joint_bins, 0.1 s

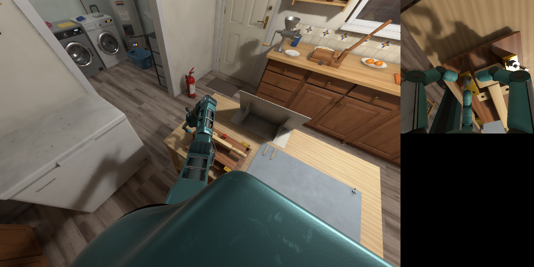R joints 61 49 52 41 -104 91, 397 -435 126, 0 0 -100, -80 -59 0, 40, tips 0 -29 137, 25 14 137, -24 14 136. Torso joints 765. Base. Head -53 54. Camera 74 -59 791, 35 -47 -81, -80 -60 0

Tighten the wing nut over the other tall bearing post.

128 128 128 128 128 128 54 128 130 128 126 127 128 130 127 128 128 128 128 128 128 128
